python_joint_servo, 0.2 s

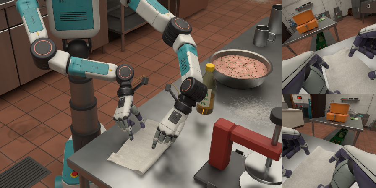R joints 59 -10 -92 66 10 -77 138, 540 227 55, 33 43 -84, 80 -60 0, 39, tips 15 8 122, 15 88 122, 6 37 87, -9 31 78, -19 32 70. L joints 56 45 -61 54 107 -58 -42, 599 304 57, -18 -24 -95, -80 60 0, 39, tips 15 -8 122, 15 -87 122, 7 -36 87, -9 -32 79, -18 -33 70. Torso joints 505. Camera 1591 122 914, -83 10 -55, 11 99 1
right.servo_j([1.024, -0.181, -1.612, 1.160, 0.179, -1.351, 2.403])
right.gripper.move(0.039)
right.move_thumb(0.015, 0.008, 0.122)
right.move_index(0.015, 0.088, 0.122)
right.move_middle(0.006, 0.037, 0.087)
right.move_ring(-0.009, 0.031, 0.078)
right.move_little(-0.019, 0.032, 0.070)
left.servo_j([0.972, 0.787, -1.056, 0.938, 1.866, -1.007, -0.725])
left.gripper.move(0.039)
left.move_thumb(0.015, -0.008, 0.122)
left.move_index(0.015, -0.087, 0.122)
left.move_middle(0.007, -0.036, 0.087)
left.move_ring(-0.009, -0.032, 0.079)
left.move_little(-0.018, -0.033, 0.070)
torso.move(0.505)

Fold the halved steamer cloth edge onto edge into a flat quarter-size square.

right.servo_j([0.968, -0.194, -1.600, 1.097, 0.120, -1.301, 2.398])
right.gripper.move(0.040)
right.move_thumb(0.015, 0.007, 0.122)
right.move_index(0.015, 0.088, 0.123)
right.move_ring(-0.009, 0.031, 0.077)
right.move_little(-0.017, 0.033, 0.071)
left.servo_j([0.963, 0.750, -1.082, 0.862, 1.895, -0.987, -0.788])
left.move_ring(-0.009, -0.031, 0.078)
left.move_little(-0.018, -0.033, 0.071)
